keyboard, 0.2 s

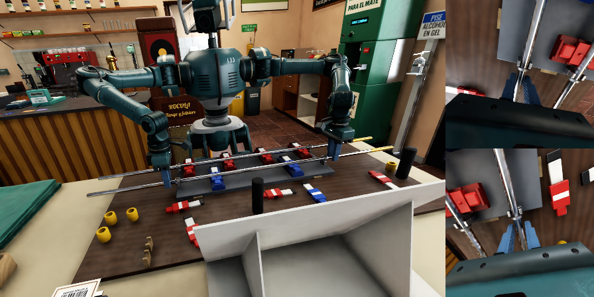R -214 382 575, 0 100 -1, 17 -1 -98, 22. L 385 383 680, 1 100 -1, -17 1 98, 18. Base. Camera 438, -3 43 90, 100 7 0

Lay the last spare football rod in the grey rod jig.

R> z7 L> z12
